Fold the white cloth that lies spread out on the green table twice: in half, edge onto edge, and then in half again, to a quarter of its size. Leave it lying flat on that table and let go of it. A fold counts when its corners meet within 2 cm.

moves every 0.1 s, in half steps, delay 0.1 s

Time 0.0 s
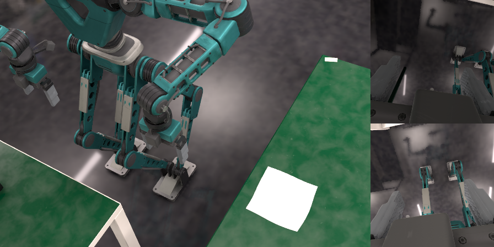C552 R364767499500600500415500552094e301709536 L459770443500600500415500552094e509704496

hold
L515498493
L541496483500500500490
L568496475
L589502471500498500487
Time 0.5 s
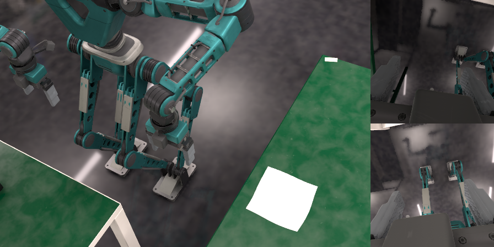C552 R364767498500600500415500552094e301709536 L465770441500600500415500552090e510702497

L605510473
L614518476
L616526484
L616532490500498500500
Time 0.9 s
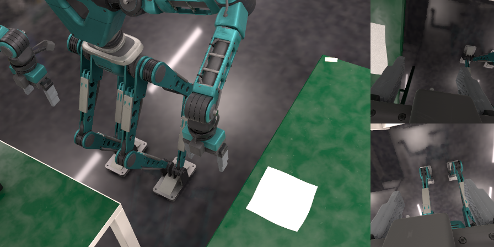C552 R364767499500600500415500552094e301709536 L489773435500600500414500551081e510695501

L615538495
L615544499
L610550505499498498500
L605556508
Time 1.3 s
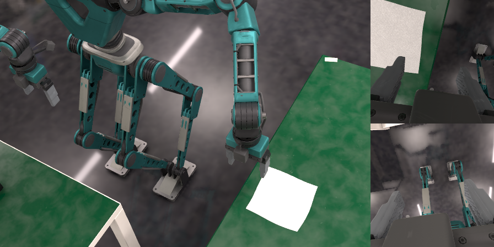C552 R364767499500600500415500552094e301709536 L515781434499600500414499550081e511697502

L595558509
L578556508
L558548506
L540538502
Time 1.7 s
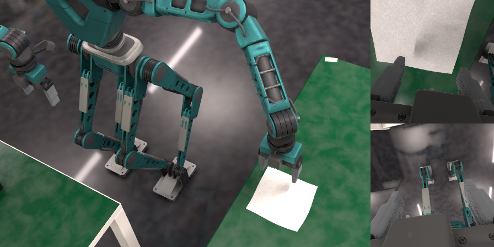C552 R364767499500600500415500552094e301709536 L534794436500600500413500550081e511705498

L523524501
L508510500
hold
L498500501500498500500
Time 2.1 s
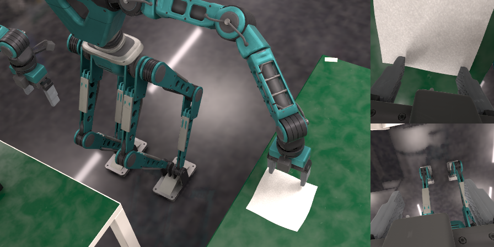C552 R364767499500600500415500553094e301709536 L539798436500600500413500550081e510710496

L500500500
hold
hold
L501502496
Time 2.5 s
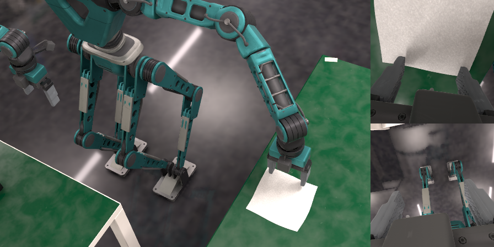C552 R364767499500600500415500553094e301709536 L539798436500600500413500549081e510710496

L503506491
L503512489
L501516489
L500516492
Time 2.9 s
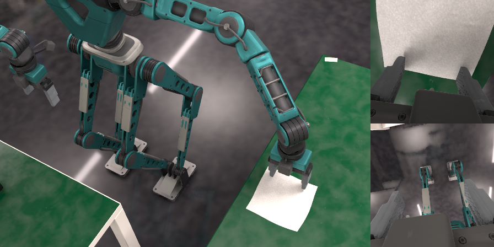C552 R364767499500600500415500552094e301709536 L539800434500600500413500549081e509713494

L500514492
L500512494
L499508496
L498508499
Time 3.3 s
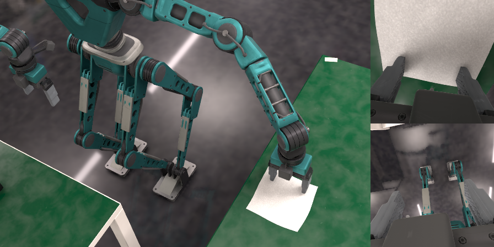C552 R364767499500600500415500552094e301709536 L539802433500600500413500549081e508717492

hold
L498508499
hold
L498508499500502500487
hold
L500508500500500500490
L500506500500500500490
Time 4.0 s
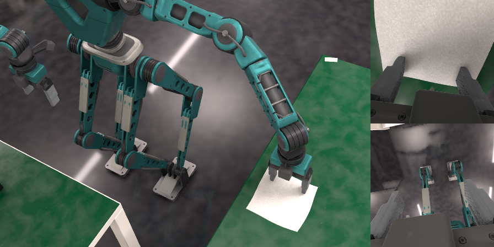C552 R364767499500600500415500552094e301709536 L539802433500600500413500550079e507717492

L500506500500500500490
L500506500500500500490
L500508500500500500490
L499508502500500500492
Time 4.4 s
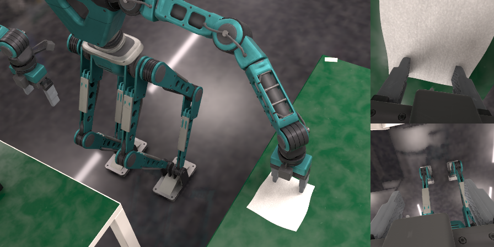C552 R364767499500600500415500552094e301709536 L539802433500600500413500549061e507717492

hold
hold
L500506500502500499488
hold
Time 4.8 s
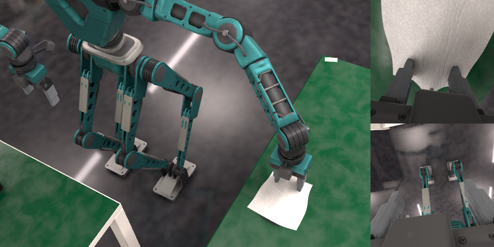C552 R364767499500600500415500552094e301709536 L539802433500600499413500549054e508717492

hold
hold
L498508501500500500487
hold
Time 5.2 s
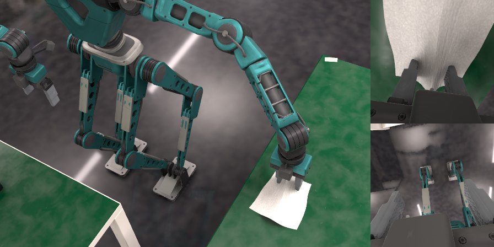C552 R364767499500600500415500552094e301709536 L539802433500600500413500549042e507718492

hold
hold
L500506500500500500489
hold
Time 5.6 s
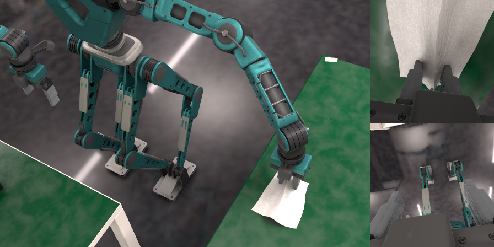C552 R364767499500600500415500552094e301709536 L539802433500600500413500549029e508717492

hold
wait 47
L499508502502502499491
hold
hold
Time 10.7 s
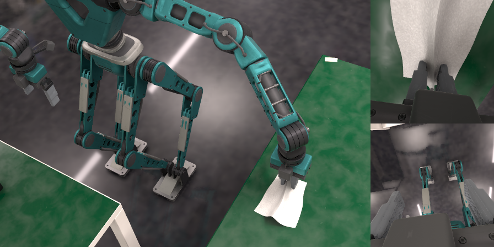C552 R364767499500600500415500552094e301709536 L539802433500600500413500549018e508717492

L500506500
L500506500501500502491
hold
hold
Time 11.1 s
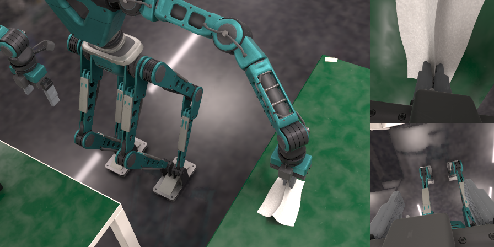C552 R364767499500600500415500552094e301709536 L539802433500600500413500549006e507718492

L498504501
L498502501
hold
L500500500
L500490500
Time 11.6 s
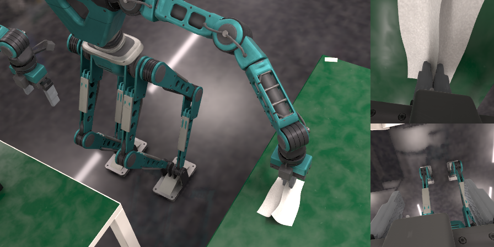C552 R364767499500600500415500552094e301709536 L539802433500600500413500549006e507718492

L498474501
L499452502
L501436502
L500422500499500496500
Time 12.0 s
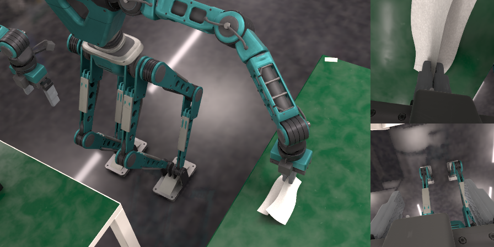C552 R364767499500600500415500553094e301709536 L539795433500600500413500549006e509713494

L500414500500500492500
L501414504501502481500
L502422508500504466500
L501440510498508452500
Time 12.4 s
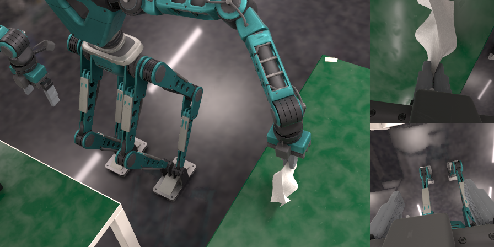C552 R364767498500600500415500552094e301709536 L539776434511599500414510550006e511702500

L499460511500512446500
L499476511502512445500
L501486510504512444500
L501494510506512444500
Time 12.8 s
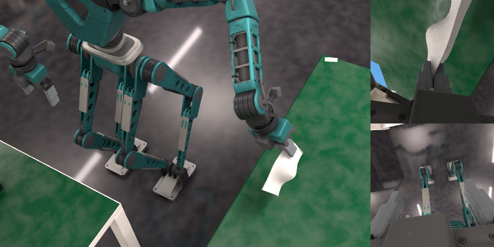C552 R364767499500600500415500553094e301709536 L539768436550586498430542557006e510689504

L501498510508512443500
L502502512510512443500
L502500512512512444500
L502500512517512447500
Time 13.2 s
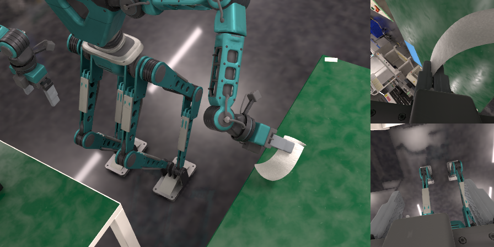C552 R364767499500600500415500552094e301709536 L539767439582557497459562567006e507689498

L502502514522512447500
L502504514527512450500
L501504510531510451500
L502504508534506454500
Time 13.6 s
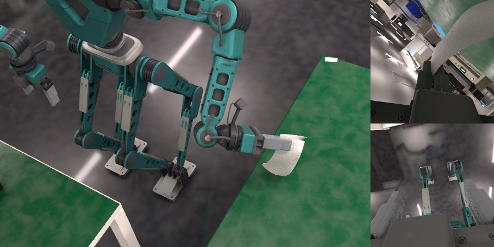C552 R364767499500600500415500552094e301709536 L539768442597523496490559580006e507702492

L502506508537504457500
L501504504533502465500
L499502502527500473500
L498500501518500484500
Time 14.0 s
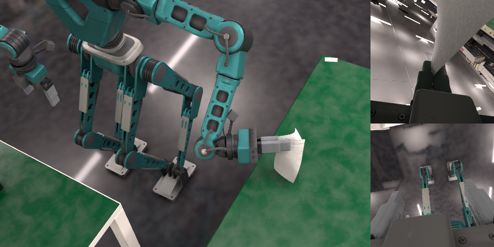C552 R364767499500600500415500552094e301709536 L540769443600495496506536593006e508720493

hold
L500500500501500498500
hold
hold
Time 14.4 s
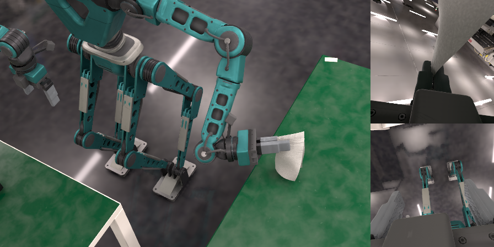C552 R364767499500600500415500553094e301709536 L539769443599489496507530595006e508724494

hold
hold
hold
hold
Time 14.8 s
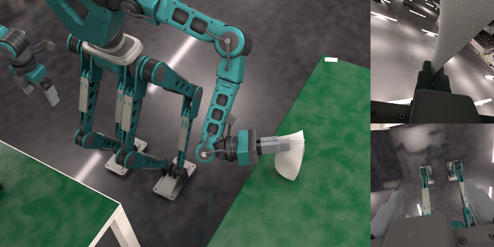C552 R364767499500600500415500553094e301709536 L539769443599489496507531595006e508724494

hold
hold
hold
hold
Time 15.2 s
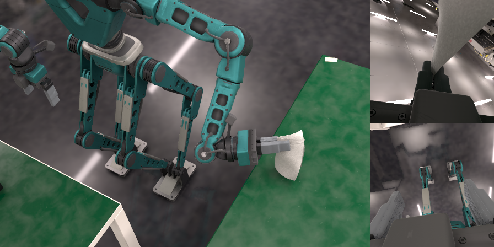C552 R364767499500600500415500552094e301709536 L539769443599489496507531595006e508724494

hold
hold
hold
hold
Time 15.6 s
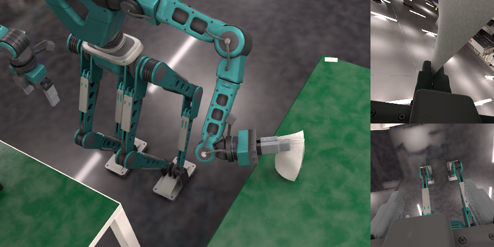C552 R364767499500600500415500552094e301709536 L539769443599489496507531595006e508724494

hold
hold
hold
hold
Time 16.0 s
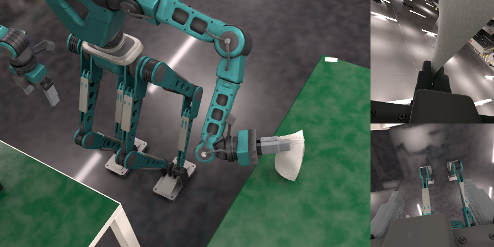C552 R364767499500600500415500552094e301709536 L539769443599489496507531595006e508724494

hold
hold
hold
L501510489
L501520481
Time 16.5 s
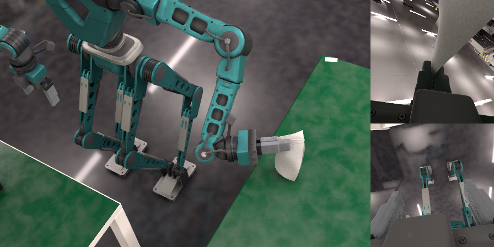C552 R364767499500600500415500552094e301709536 L539769443599489496507531595006e508724494

L499526477
L498524473501502502500
L497524470501502504500
L498522467500502508500
